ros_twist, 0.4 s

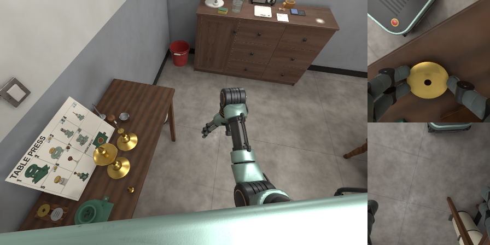R 482 -207 1017, 0 0 -100, 0 100 0, 126, tips 0 -75 146, 12 74 147, -12 74 147. L 58 338 798, 5 2 -100, -63 77 -1, 45, tips 0 31 145, 12 -31 146, -12 -31 147. Base. Camera 121 -6 1693, 54 -5 -84, -10 -100 0

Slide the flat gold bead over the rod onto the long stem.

right_twist: {linear: {x: 0.000, y: 0.000, z: 0.000}, angular: {x: 0.00, y: 0.00, z: 0.00}}
right_gripper: {position: 0.126}
right_thumb: {thumb_x: 0.000, thumb_y: 0.000, thumb_z: 0.000}
right_index: {index_x: 0.000, index_y: 0.000, index_z: 0.000}
right_middle: {middle_x: 0.000, middle_y: 0.000, middle_z: 0.000}
left_twist: {linear: {x: 0.002, y: 0.002, z: 0.031}, angular: {x: 0.00, y: 0.00, z: 0.00}}
left_gripper: {position: 0.028}
left_thumb: {thumb_x: 0.000, thumb_y: -0.034, thumb_z: -0.014}
left_index: {index_x: 0.000, index_y: 0.029, index_z: -0.009}
left_middle: {middle_x: 0.000, middle_y: 0.030, middle_z: -0.009}
cmd_vel: {linear: {x: 0.000, y: 0.000}, angular: {z: 0.000}}
